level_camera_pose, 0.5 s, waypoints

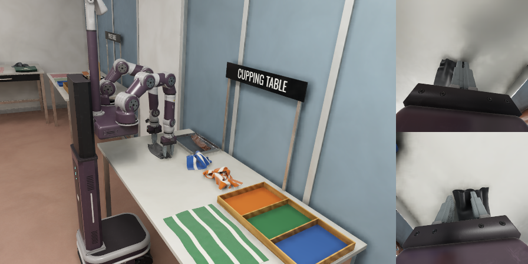R -148 858 1800, 0 100 0, -85 0 -52, 40. L -266 860 1993, 0 100 -1, 85 0 52, 3. Base. Camera 885, 2 36 93, 100 -6 0
R463715700500600500415500448040 L433715748500600499585500552003 B500500500

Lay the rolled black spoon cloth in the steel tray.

R462717700500600500415500448050 L433715748500600499585500552000
